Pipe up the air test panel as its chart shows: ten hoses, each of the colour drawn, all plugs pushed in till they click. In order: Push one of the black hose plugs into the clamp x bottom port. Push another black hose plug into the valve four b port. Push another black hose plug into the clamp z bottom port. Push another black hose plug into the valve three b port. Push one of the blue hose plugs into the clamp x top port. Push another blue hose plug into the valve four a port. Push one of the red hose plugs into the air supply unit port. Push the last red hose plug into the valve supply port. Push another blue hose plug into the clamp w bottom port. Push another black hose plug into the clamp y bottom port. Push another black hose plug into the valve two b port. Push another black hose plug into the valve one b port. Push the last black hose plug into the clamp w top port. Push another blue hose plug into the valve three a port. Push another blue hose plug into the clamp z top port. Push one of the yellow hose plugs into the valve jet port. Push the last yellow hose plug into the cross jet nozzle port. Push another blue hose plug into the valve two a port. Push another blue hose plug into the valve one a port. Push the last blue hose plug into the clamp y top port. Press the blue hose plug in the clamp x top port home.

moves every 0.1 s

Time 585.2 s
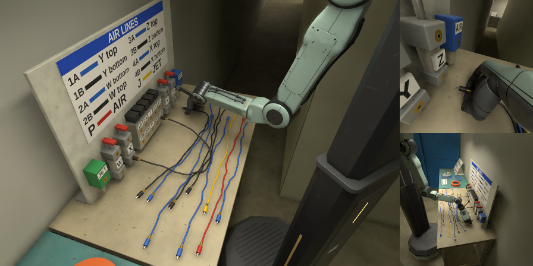C541 R487690516457590511530503595004t518542628i523576631m508554576r486552567e572624427

Ri500500499
hold
R500501500
Rt504499501m500499506r500498506
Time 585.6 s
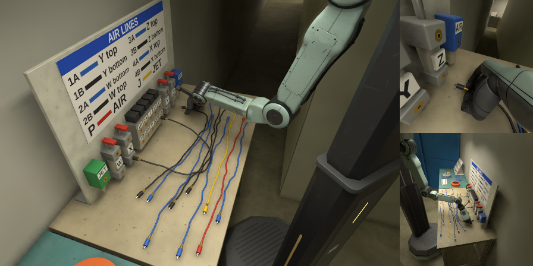C541 R487690516457590511530503595004t518542627i524576630m508554576r486551567e572624427

R500502500t504503501i501496500m500499514r500497513
R500503500
Ri500496501
Rt500502501i500496501
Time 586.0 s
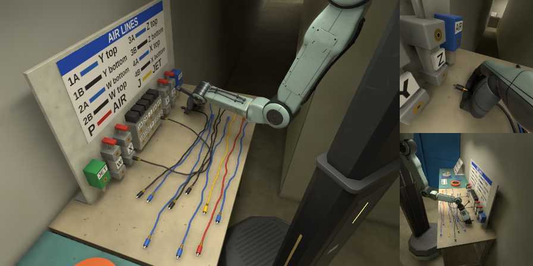C541 R487690516457590511530502595000t522544628i524572630m508552590r486548580e572624427

Ri500496501
Rt500502500i501495500
Rt500499500i500501500
Rt501505497i501494497m500500499r500500499
